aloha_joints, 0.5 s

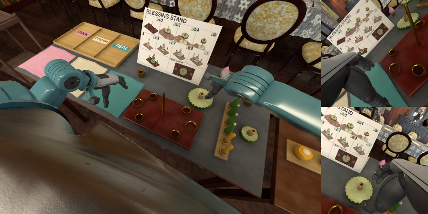R joints 75 16 -86 100 -145 72 -86, 500 49 183, 0 31 -95, 100 0 0, 57, tips 15 11 124, 21 83 125, 4 83 125. L joints -32 34 33 143 42 -75 10, 295 379 144, 0 0 -100, -100 0 0, 96, tips 15 12 123, 21 -106 124, 4 -106 125. Torso joints 363. Base. Head 32 58. Camera 108 37 604, 44 28 -85, 54 -84 0
[-0.553, 0.586, 0.570, 2.488, 0.735, -1.315, 0.172, 1.00, 0.015, 0.012, 0.123, 0.021, -0.106, 0.124, 0.004, -0.106, 0.125, 1.313, 0.285, -1.498, 1.738, -2.533, 1.263, -1.506, 0.59, 0.015, 0.011, 0.124, 0.021, 0.083, 0.125, 0.004, 0.083, 0.125, 0.363, 0.000, 0.000, 0.000, 0.567, 1.018]

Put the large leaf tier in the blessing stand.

[-0.553, 0.586, 0.570, 2.489, 0.735, -1.315, 0.172, 1.00, 0.015, 0.012, 0.123, 0.021, -0.106, 0.124, 0.004, -0.106, 0.125, 1.261, 0.268, -1.503, 1.621, -2.573, 1.121, -1.519, 0.59, 0.015, 0.011, 0.124, 0.021, 0.083, 0.125, 0.004, 0.083, 0.125, 0.363, 0.000, 0.000, 0.000, 0.567, 1.018]
